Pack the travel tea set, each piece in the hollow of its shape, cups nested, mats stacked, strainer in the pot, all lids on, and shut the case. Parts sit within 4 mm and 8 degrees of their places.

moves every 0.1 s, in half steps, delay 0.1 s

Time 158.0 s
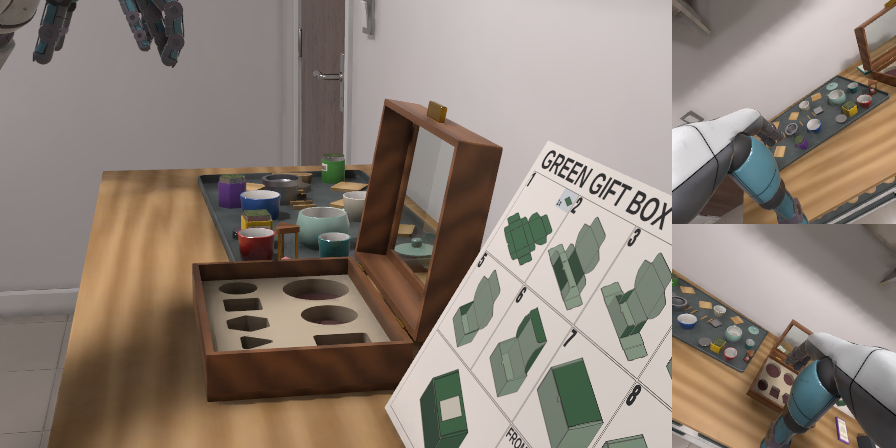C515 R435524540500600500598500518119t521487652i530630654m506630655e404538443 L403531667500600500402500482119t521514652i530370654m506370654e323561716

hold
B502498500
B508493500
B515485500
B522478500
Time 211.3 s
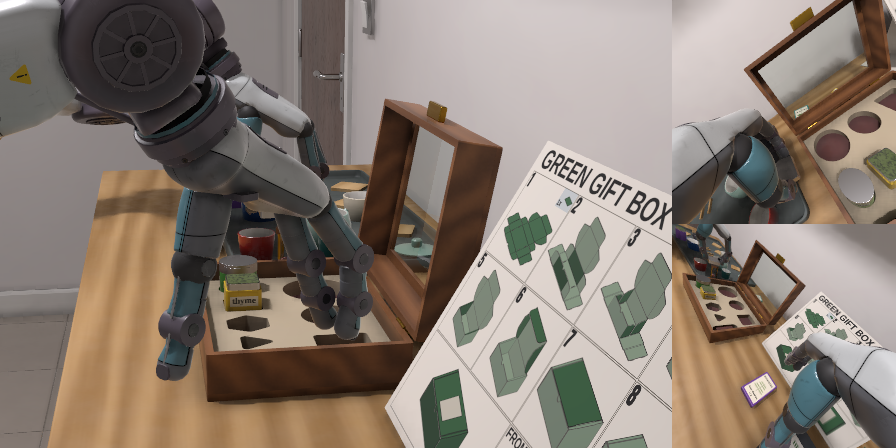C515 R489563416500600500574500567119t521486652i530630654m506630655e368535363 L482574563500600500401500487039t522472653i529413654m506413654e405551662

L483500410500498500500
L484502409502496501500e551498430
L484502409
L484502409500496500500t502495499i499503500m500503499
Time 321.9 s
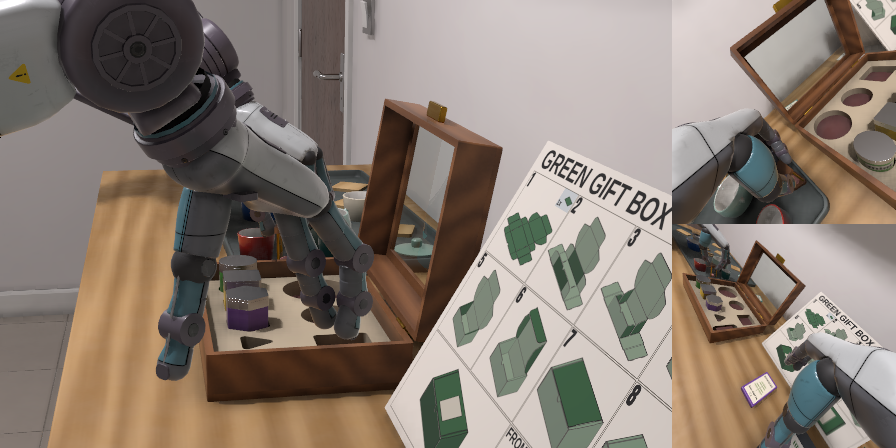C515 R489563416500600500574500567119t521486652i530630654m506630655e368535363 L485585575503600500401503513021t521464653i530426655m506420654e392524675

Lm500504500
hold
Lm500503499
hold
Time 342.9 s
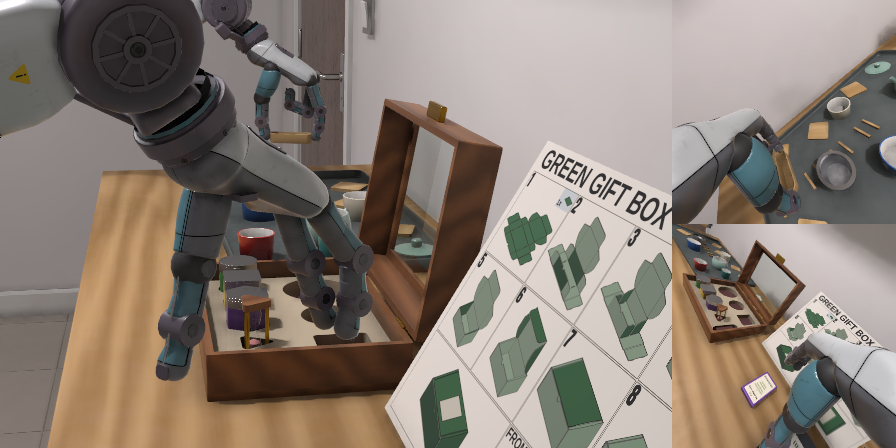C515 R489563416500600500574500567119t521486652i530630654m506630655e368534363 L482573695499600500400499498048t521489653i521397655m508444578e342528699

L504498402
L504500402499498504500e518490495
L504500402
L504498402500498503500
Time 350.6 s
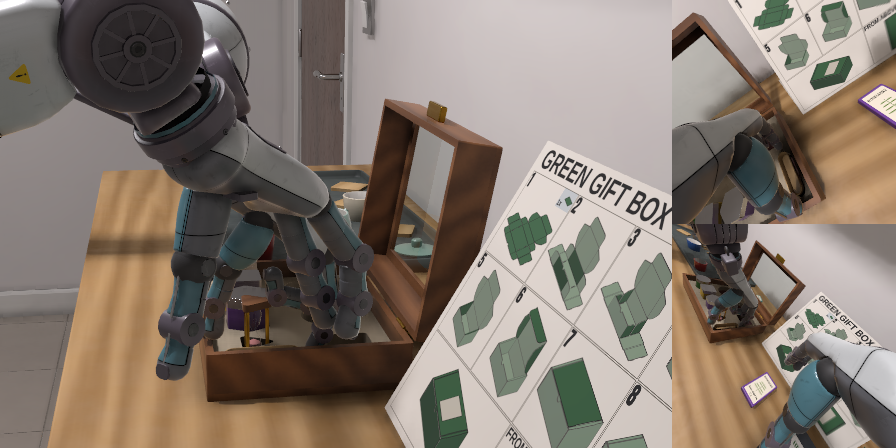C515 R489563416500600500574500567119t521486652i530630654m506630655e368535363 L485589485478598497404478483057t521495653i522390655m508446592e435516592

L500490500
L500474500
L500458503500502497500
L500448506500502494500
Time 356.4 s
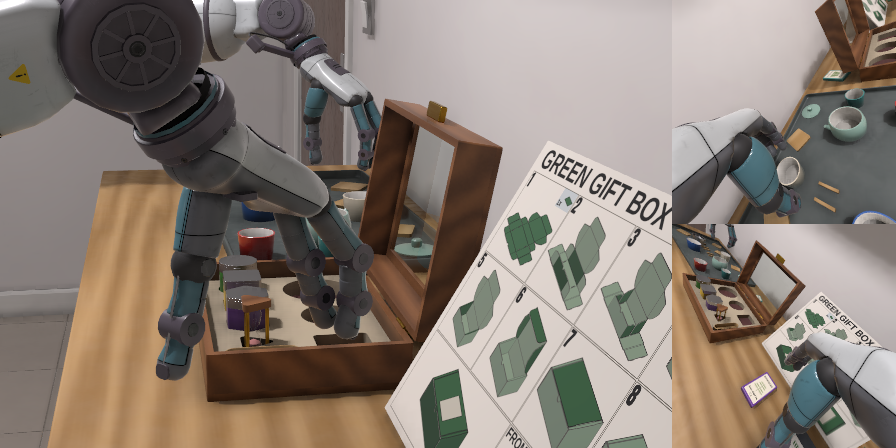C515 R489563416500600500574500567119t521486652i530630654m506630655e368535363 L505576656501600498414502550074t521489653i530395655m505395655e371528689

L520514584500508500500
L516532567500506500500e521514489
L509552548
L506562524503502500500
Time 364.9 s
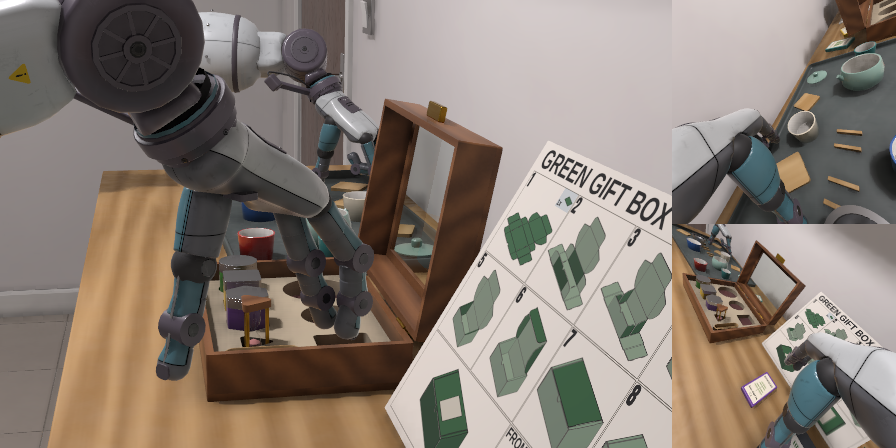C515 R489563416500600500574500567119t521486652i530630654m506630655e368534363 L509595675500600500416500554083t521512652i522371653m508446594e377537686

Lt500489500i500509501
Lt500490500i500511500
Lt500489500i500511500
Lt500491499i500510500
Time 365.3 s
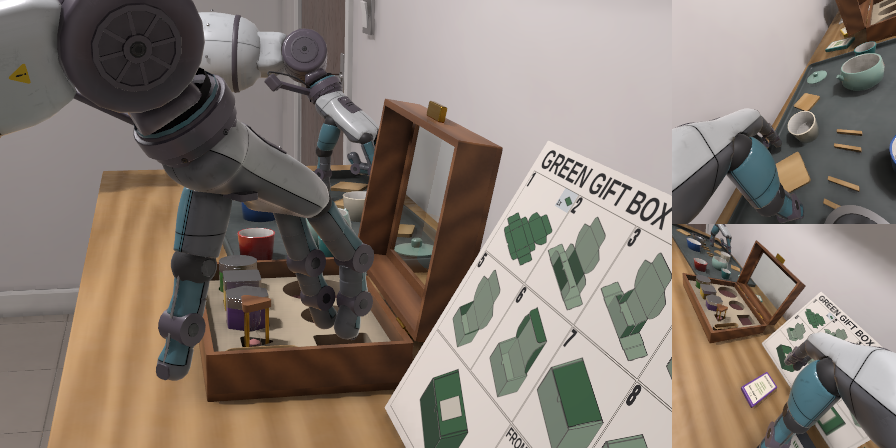C515 R489563416500600500574500567119t521486652i530630654m506630655e368534363 L509595675500600500416500554062t521497653i522383655m508446593e377537686

Lt501490493i500510500
Lt500494494i500510494
Lt500497494i501510488
Lt499500499i500504492
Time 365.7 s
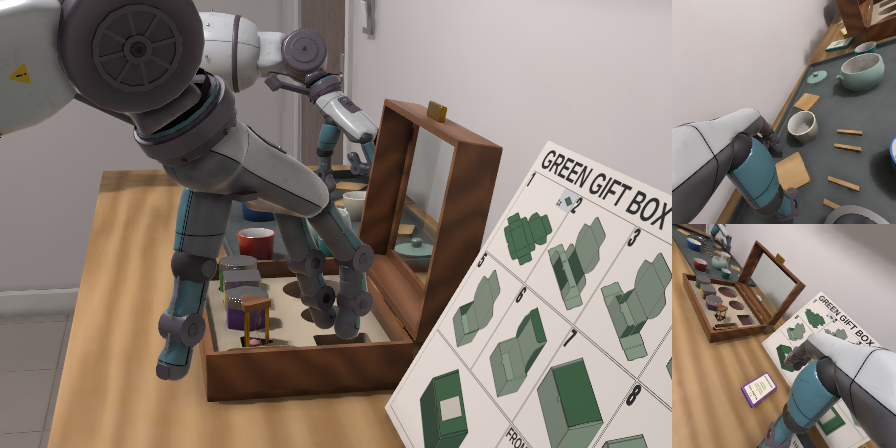C515 R489563416500600500574500567119t521486652i530630654m506630655e368534363 L509595675500600500416500554042t522484648i522397653m508446593e377537686

Lt501497494i501502494
Lt501494496i500502501m500500499
L501502498t501498496i501501498
Lt500500498
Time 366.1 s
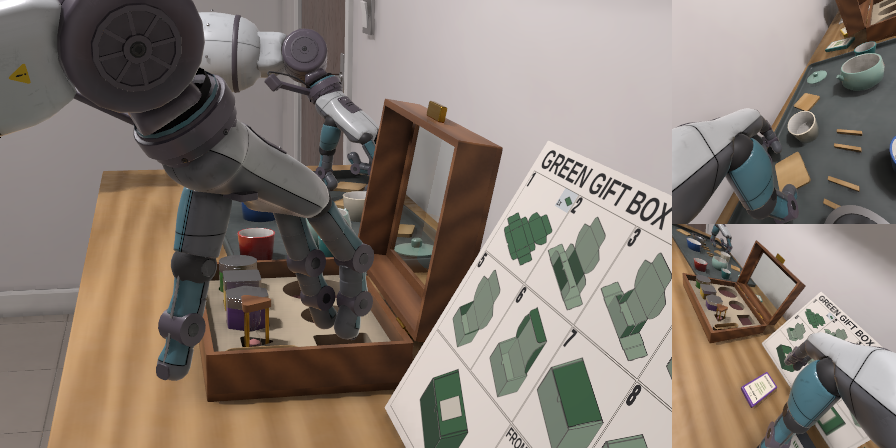C515 R489563416500600500574500567119t521486652i530630654m506630655e368534363 L509595675500600500416500554036t523481643i523403644m508446593e377537686

L500502500
L500502500
L500504500
hold
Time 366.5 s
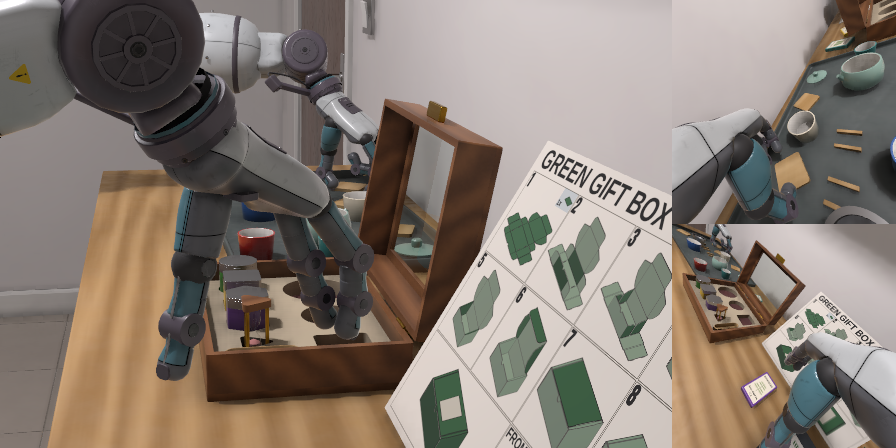C515 R489563416500600500574500567119t521486652i530630654m506630655e368534363 L509595675500600500416500554036t523481641i523403642m508446592e378537686

L500502500
L500502500
L499504502
L499504502
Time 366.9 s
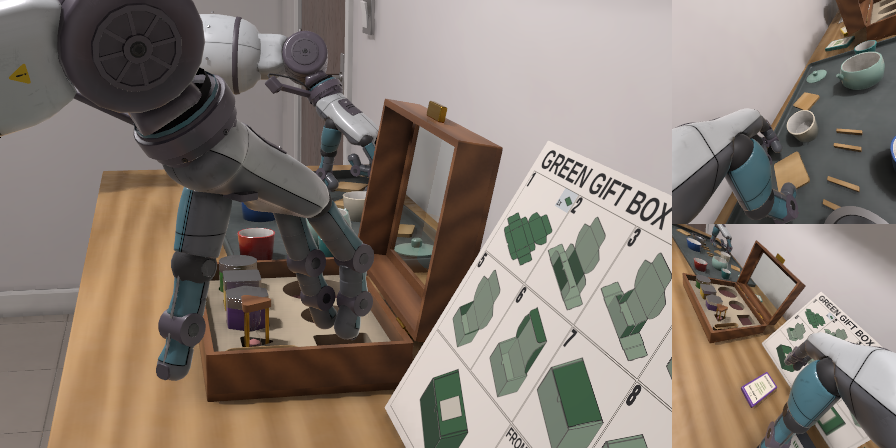C515 R489563416500600500574500567119t521486652i530630654m506630655e368534363 L509596675500600500416500554036t523481641i523403642m508446592e378537686

L500504500
L501506498
L501506498
L500506500
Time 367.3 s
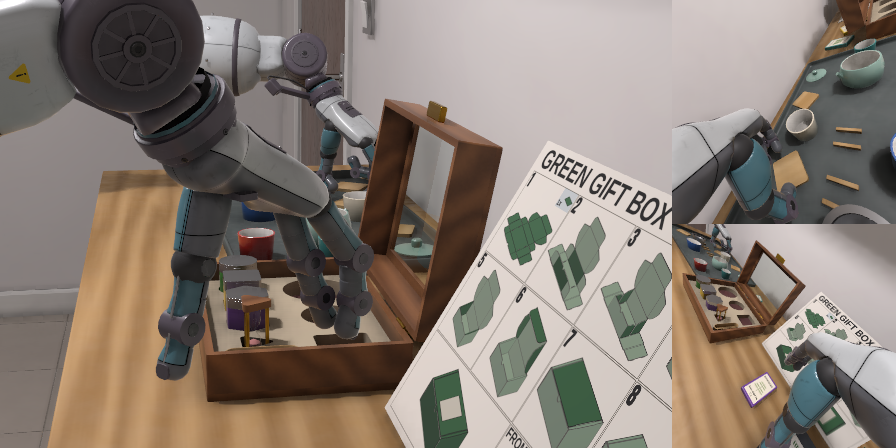C515 R489563416500600500574500567119t521486652i530630654m506630655e368534363 L509597675500600500416500554036t523481641i523403642m508446592e378538686

hold
hold
L500500500
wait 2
L500504500500504500500
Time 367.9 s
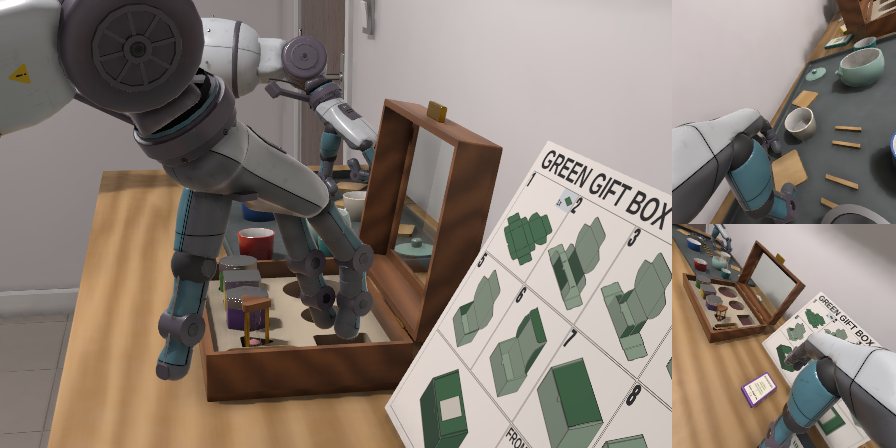C515 R489563416500600500574500567119t521486652i530630654m506630655e368534363 L509598675500600500416500554036t523481641i523403642m508446592e378538686

L499508502
L500510503500504500500
L500508503
L500510500
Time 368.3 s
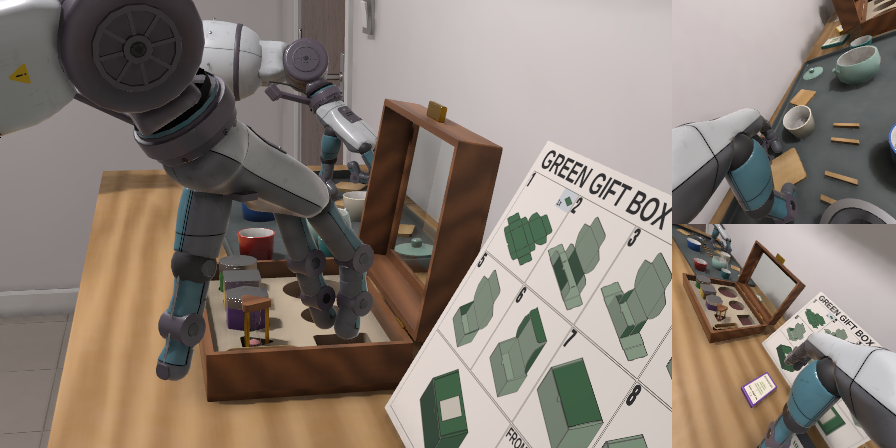C515 R489563416500600500574500567119t521486652i530630654m506630655e368534363 L509599676500600500417500556036t523481641i523403642m508446592e378539685

L500510500t500499498i500501498
L500510500t500497500i500503500
L500508500t501499498i500501498
L498508499t500498500i500502500
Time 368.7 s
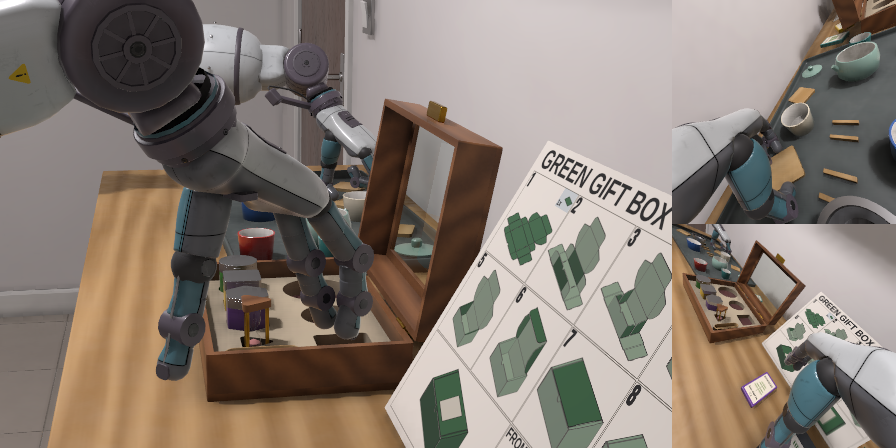C515 R489563416500600500574500567119t521486652i530630654m506630655e368534363 L509601676500600500417500556033t523479640i523405641m508446592e378540685

L500512500t501493499i501506499m500500498
L500514500t501490499i501510498m500500496
L500518500t501495499i501505499
L500520500t501499500i500501500m501500496
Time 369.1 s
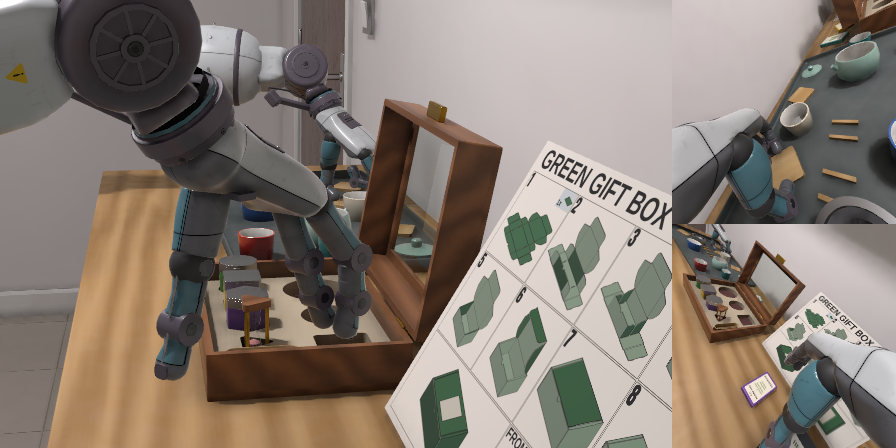C515 R489563416500600500574500567119t521486652i530630654m506630655e368534363 L509602675500600500417501556029t523476638i524408640m508446590e378541685

L500520503e503498500
Lm500500499
hold
hold
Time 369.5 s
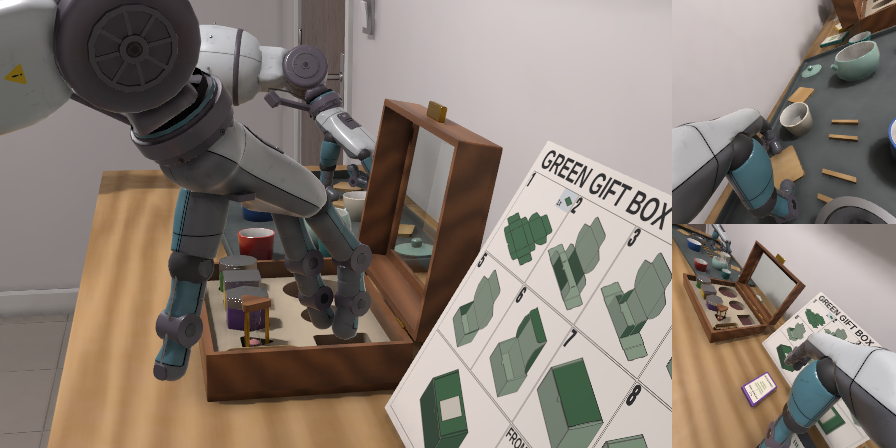C515 R489563416500600500574500567119t521486652i530630654m506630655e368535363 L509602675501600500417501556030t523477638i524408639m508446587e378540685

hold
hold
Lm500500501
hold
Lt500498500
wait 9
L499514502
L499510502
L500506503
L500502500
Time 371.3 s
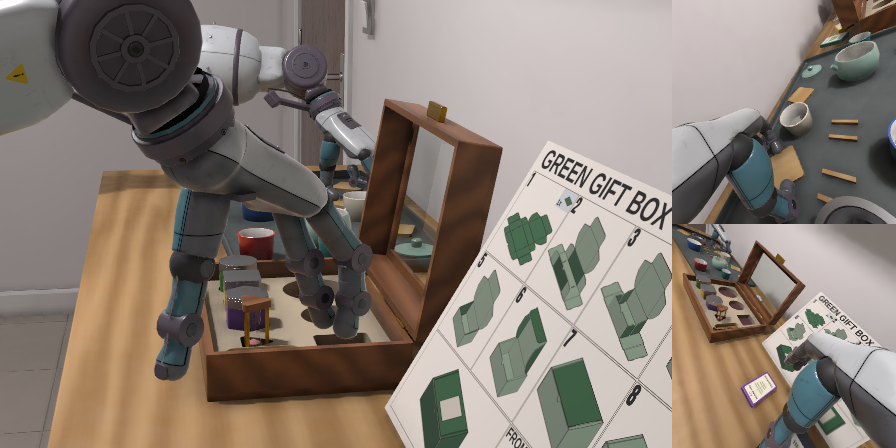C515 R489563416500600500574500567119t521486652i530630654m506630655e368535363 L509602675501600499417501556030t523477638i524408640m508446588e378540685

L500500500
L499500502t500498499i501502498
L500498503
hold
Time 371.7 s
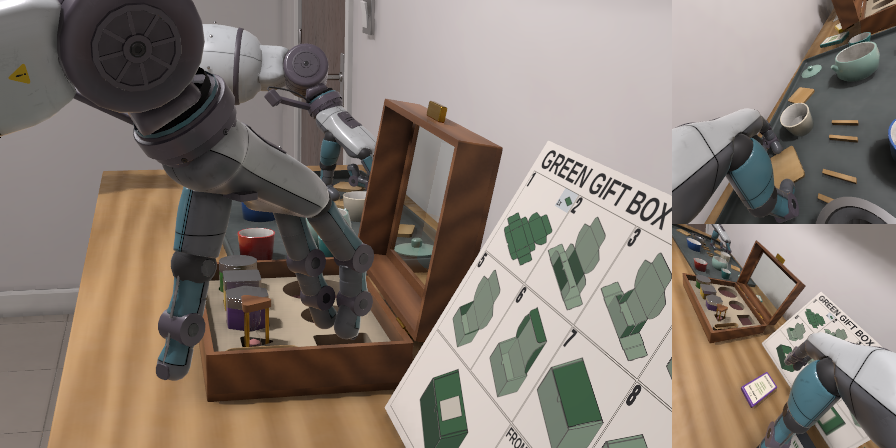C515 R489563416500600500574500567119t521486652i530630654m506630655e368535363 L509601675500600500417500556029t523476638i524408640m508446588e378540685

L501496498t500497499i500502499
L501496498t500496499i500503499
L500494500m500500499
L500494500t500495499i500504499
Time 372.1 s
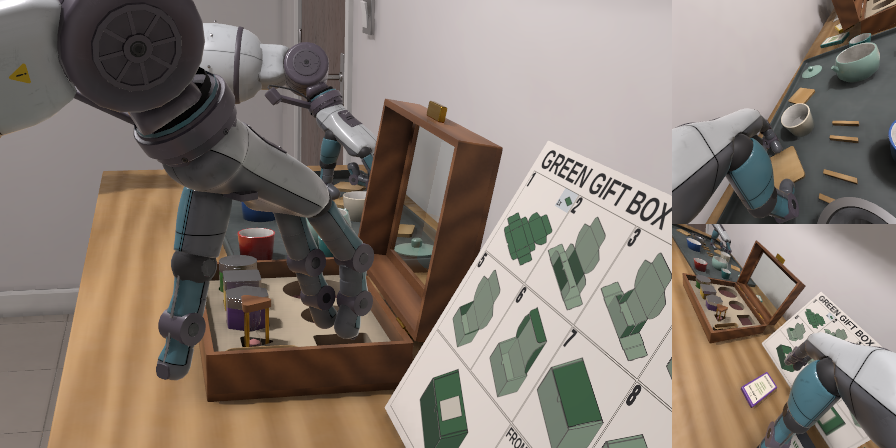C515 R489563416500600500574500567119t521486652i530630654m506630655e368535363 L509601676500600500417500556029t523476637i524408638m508446588e378539685

L500494500t500494498i500505498
L500494500i501506498m500500499
L500494500t501493498m500500498
L500494500i501507498
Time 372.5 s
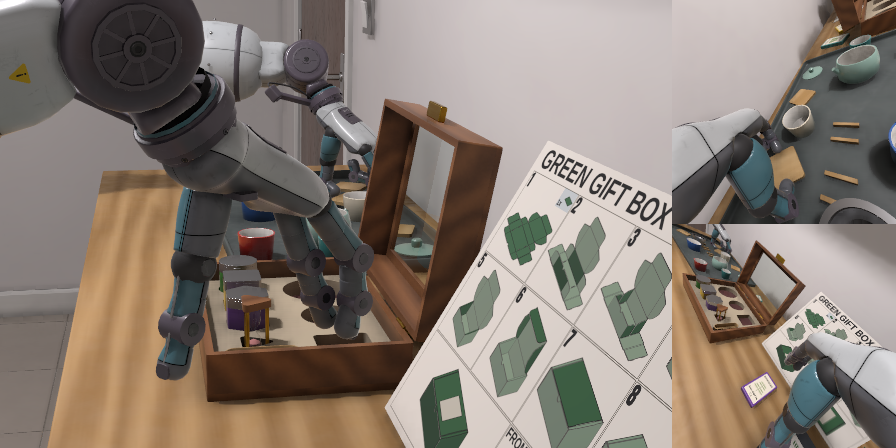C515 R489563416500600500574500567119t521486652i530630654m506630655e368535363 L509599676500600500417500556030t523476637i524407638m508446587e378539685

L500496500t500492498i501508498
Lt500491498m500499499
Li501509497
Lt500490497i501510497m500500499
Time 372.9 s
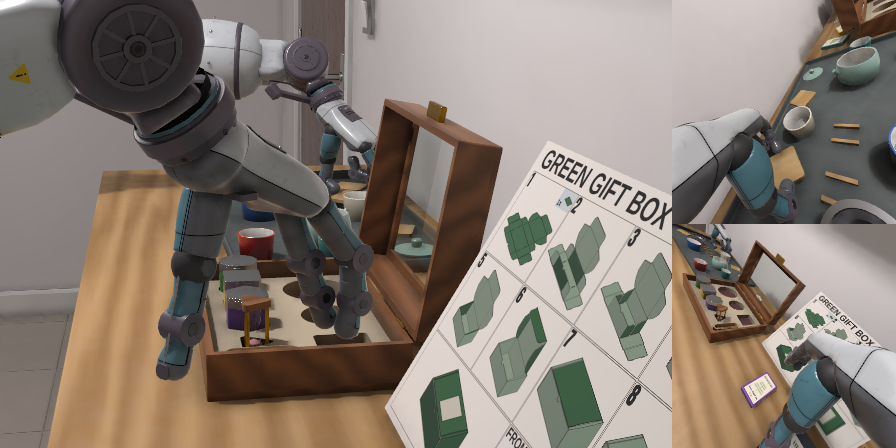C515 R489563416500600500574500567119t521486652i530630654m506630655e368535363 L509599676500600500417500556030t523476637i524407638m508445585e378539685

L500496500
L500478500t501489497i502511497m500500499
L498458499
L498436496t501487496i502512496m500500498e499470502
L496426489
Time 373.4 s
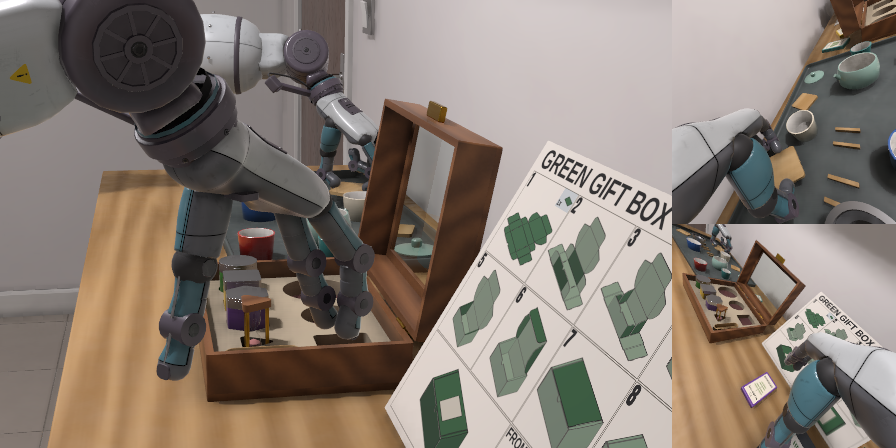C515 R489563416500600500574500567119t521486652i530630654m506630655e368535363 L509594675500600500417500556030t524476637i524407638m508445584e378537686

L495436469500504500500t501486496i502514496m500500498
L491458450499510502500
L487478430499512502500
L483490416498514499500t501484496i502515495m500499499e490492505
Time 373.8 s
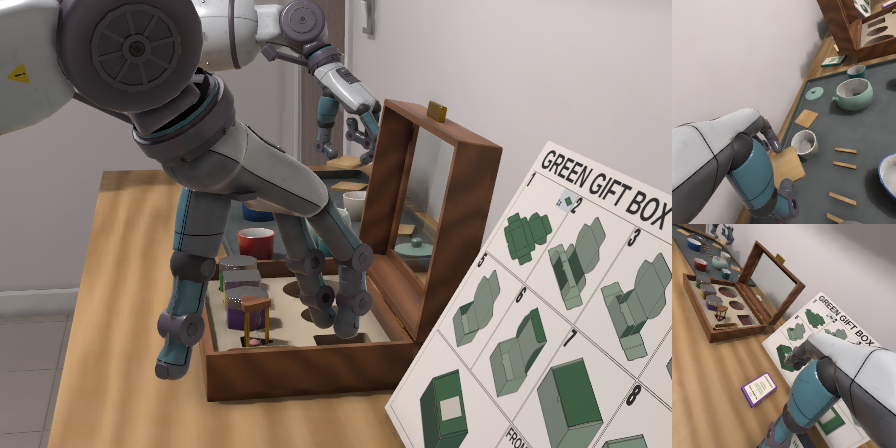C515 R489563416500600500574500567119t521486652i530630654m506630655e368535363 L508581669500600500419500559030t524476637i525407638m508445581e377532686

L480496408497516497500
L478496406496516499500t501483495i502517494
L479500409497516500500e500500500
L481498409497516500500t501482495i503518494m500500499
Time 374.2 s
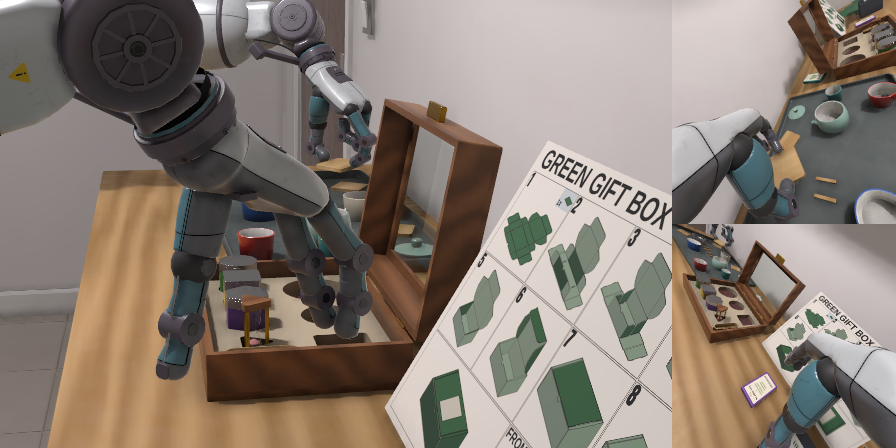C515 R489563416500600500574500567119t521486652i530630654m506630655e368534363 L503579650501600499426502568030t524476637i524407638m508444581e375531687

L481496409496516499500
L480496408496516499500e507498495
L480498408497516500500
L480496408497516500500
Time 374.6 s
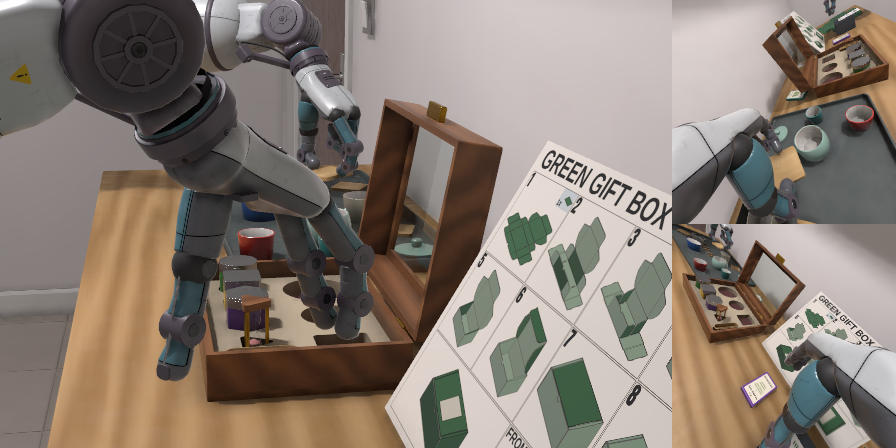C515 R489563416500600500574500567119t521486652i530630654m506630655e368534363 L499579630502600497435504576030t524476637i525407638m508444580e377531686

L481498409496514499500e516502490
L481498409497514497500
L479498409498516499500
L479496409497516500500e525498484
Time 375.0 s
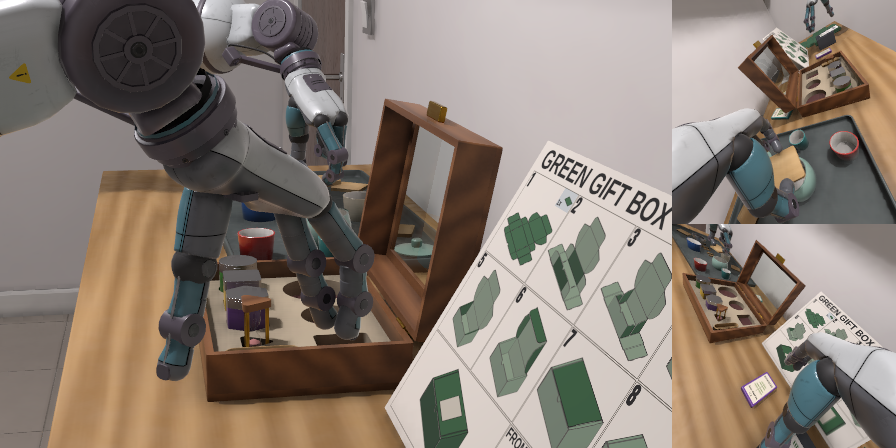C515 R489563416500600500574500567119t521486652i530630654m506630655e368534363 L495578610503600495444505582030t524476637i525407638m508444580e380531684

L480496411496516499500
L481496409496516499500
L483498410497516500500e534498477
L486500407498514499500
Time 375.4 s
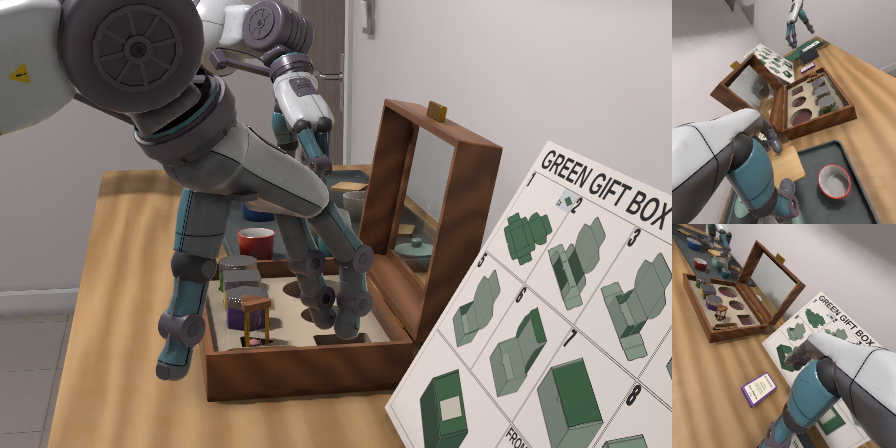C515 R489563416500600500574500567119t521486652i530630654m506630655e368534363 L490577590503600493454507589030t524476637i525407638m508444580e386531680

L493500408497512497500
L501498408496512499500e547500462
L510502410497510500500
L517502411497508500500e554498451
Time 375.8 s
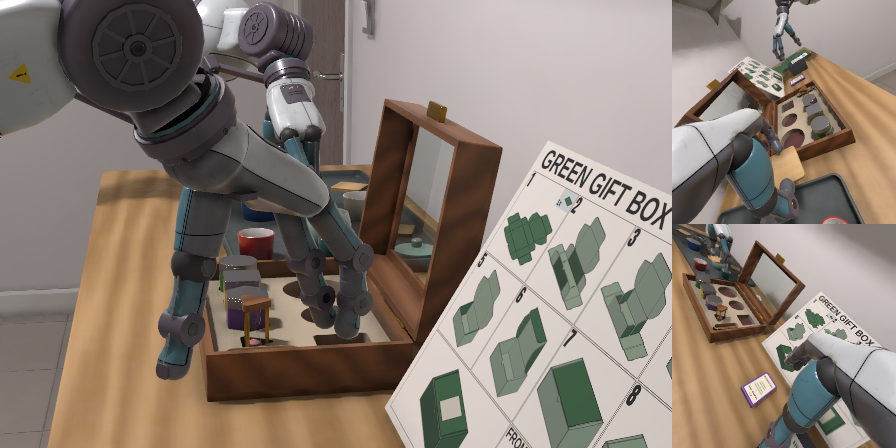C515 R489563416500600500574500567119t521486652i530630654m506630655e368535363 L488577570503600492463509593030t524476637i525407638m508444580e395531673

L521502409496506499500
L520500408497506497500
L520500408497506497500e550500443
L520502408497508497500
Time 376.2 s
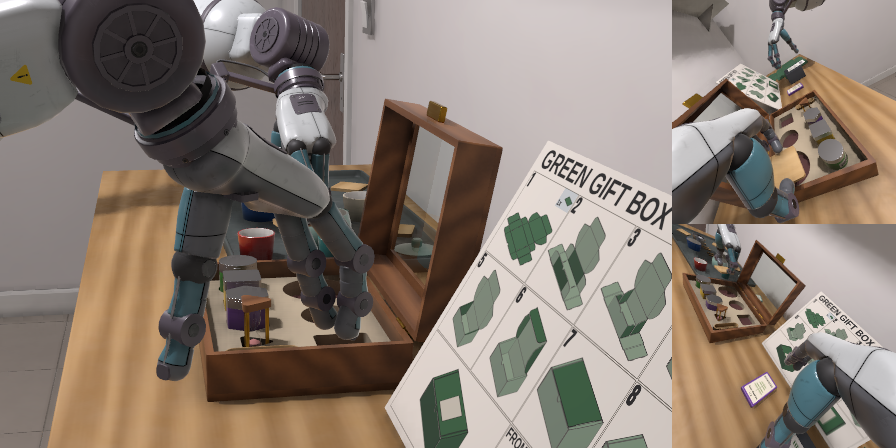C515 R489563416500600500574501567119t521486652i530630654m506630655e368535363 L492577550502599490468510594030t524476637i525407638m508444580e407531661

L521504409497508497500e547502437
L520504408496506499500
L521502409496506499500
L521504409497506497500e542504428
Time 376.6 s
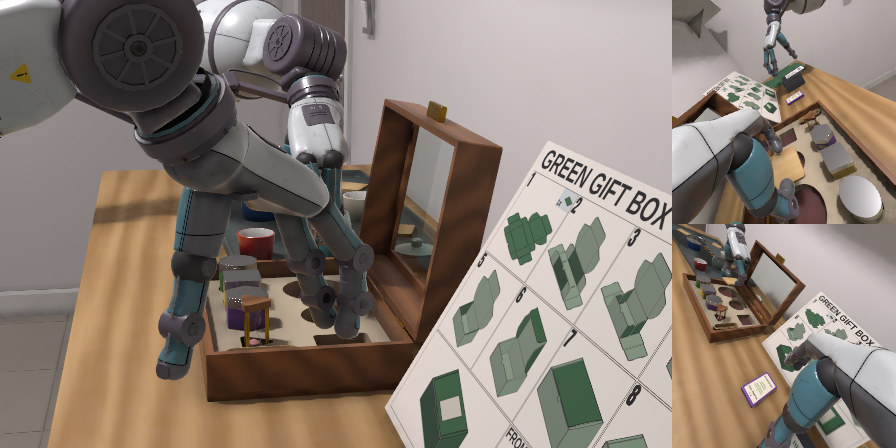C515 R489563416500600500574500567119t521486652i530630654m506630655e368535363 L496578530502599487474513596030t524476637i525407638m508444580e418531647

L521504409497506497500
L520502411497506497500
L520512414498508499500e534512426
L523514419497506497500
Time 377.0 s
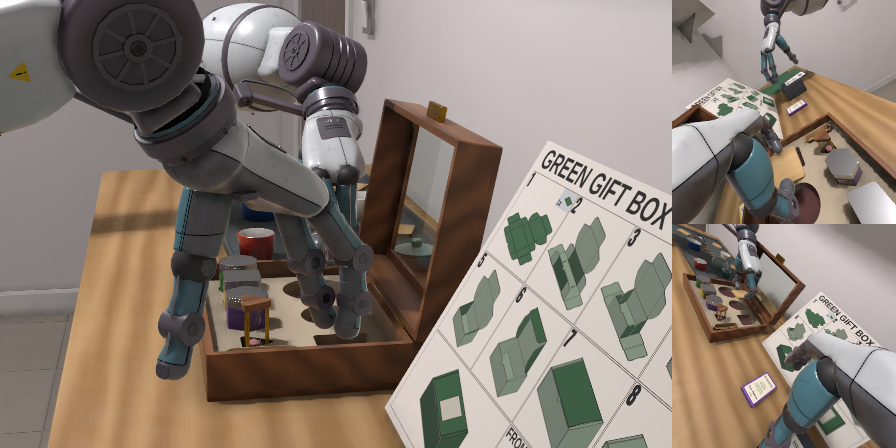C515 R489563416500600500574501567119t521486652i530630654m506630655e368534363 L501579510502599485479515597030t524476637i525407638m508444580e426534631

L520530443497504497500
L515542471e511524470
L511542491
L508534497
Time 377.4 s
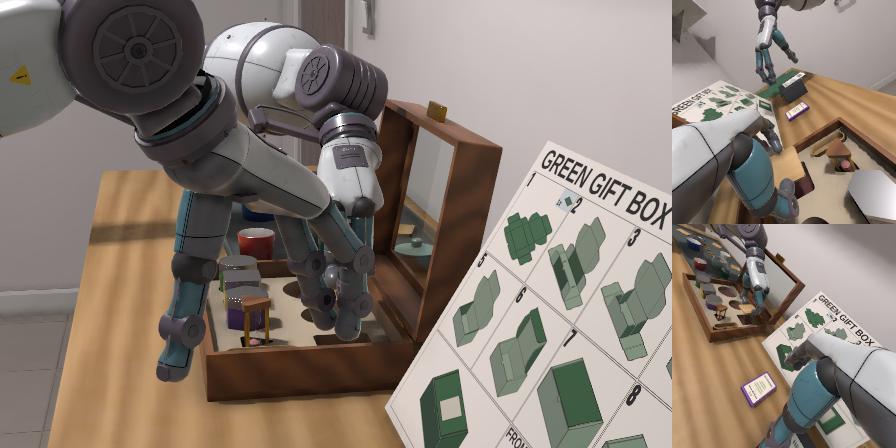C515 R489564416500600500574500567119t521486652i530630654m506630655e368535363 L505585497502599484483516597030t524476637i525407638m508444580e431538618

L504520498
hold
hold
hold
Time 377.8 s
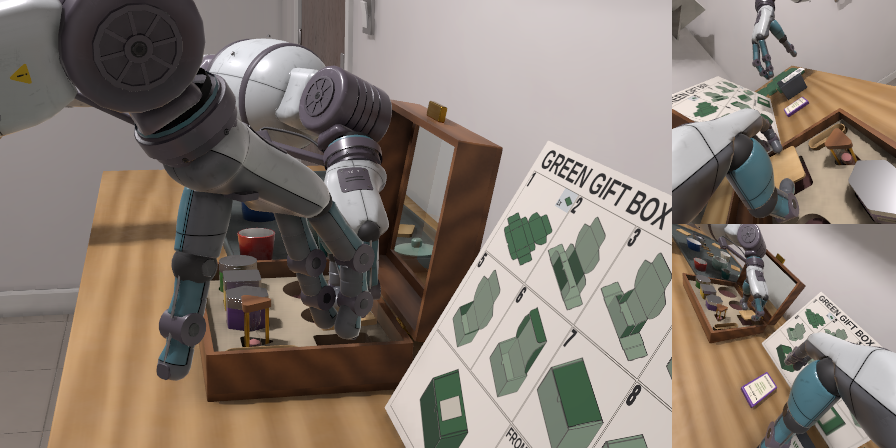C515 R489563416500600500574500567119t521486652i530630654m506630655e368535363 L506590497502599484482516597030t524476637i525407638m508444580e431540617

L500504503500498500500
L499510504500496500500
L499512504t502482494i501517494m500500499
L500512503
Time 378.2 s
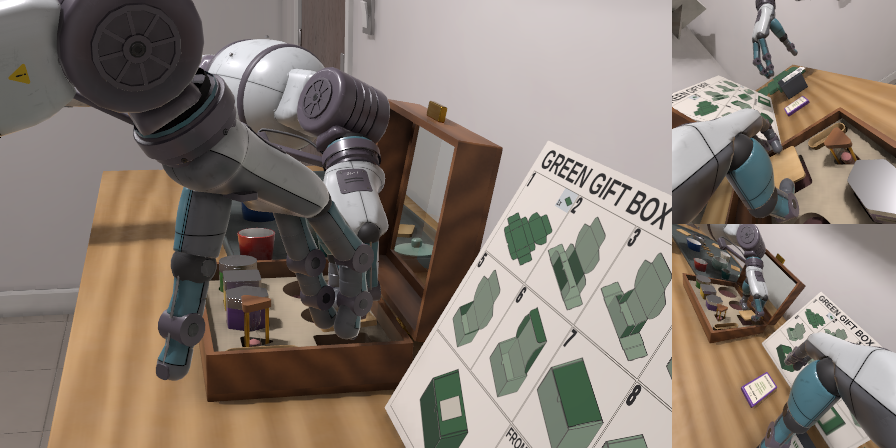C515 R489563416500600500574500567119t521486652i530630654m506630655e368535363 L506590497503599484481516597030t524476637i525407638m508444580e431541618

L502512501
L500512500
L500510500
L499508502
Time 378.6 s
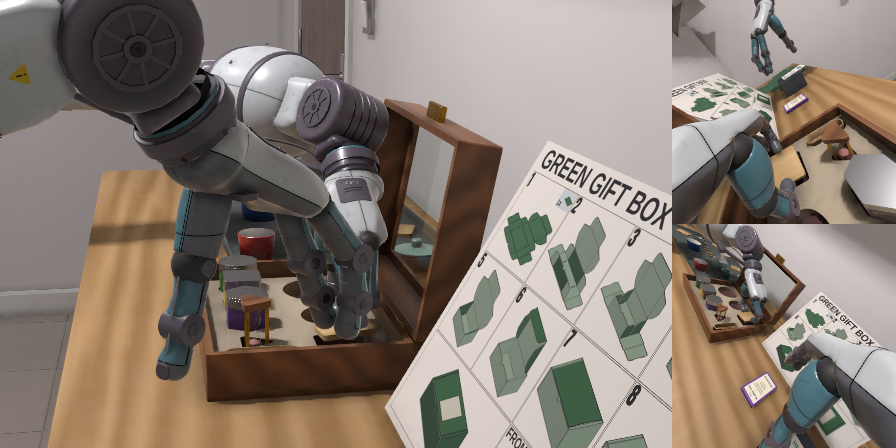C515 R489563416500600500574500567119t521486652i530630654m506630655e368535363 L506593497503599484481516597030t525476637i524407638m509444579e431542618

hold
hold
hold
L501500498500504500500t500485496i502514496
L501500498500508500500t500488497i502511497
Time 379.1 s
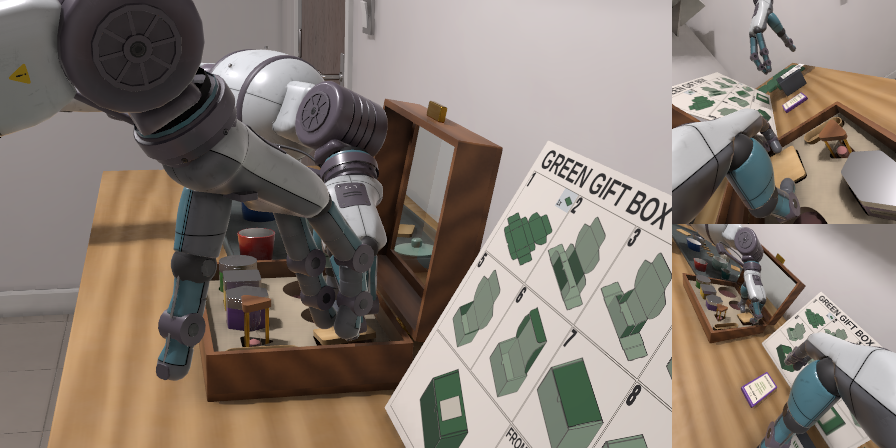C515 R489563416500600500574500567119t521486652i530630654m506630655e368535363 L506594497503599484481516597030t525476637i524407638m509444579e431543619

L500502497t499490497i501509497
L500500497t499491498i501508498
Lt500492498i501507498
Lt500493498i501506498
